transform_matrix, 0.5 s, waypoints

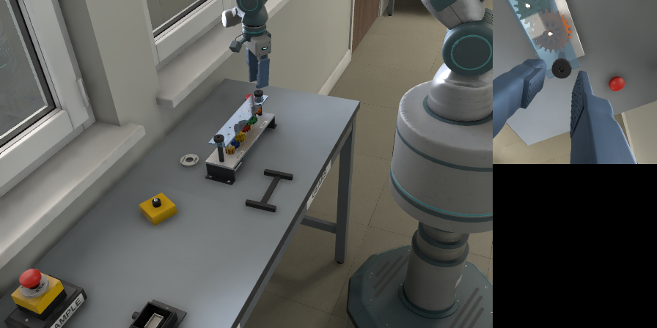R 562 178 168, 9 -3 -100, 93 -36 9, 34. Base. Camera -342 1108 858, 57 -55 -61, -73 -68 -8
matrix: 0.358 0.930 0.086 0.562 0.934 -0.357 -0.026 0.178 0.006 0.090 -0.996 0.168; gripper: 0.034
base: 0.000 0.000 0.000

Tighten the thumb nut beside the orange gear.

matrix: 0.359 0.930 0.085 0.562 0.933 -0.358 -0.027 0.177 0.005 0.089 -0.996 0.223
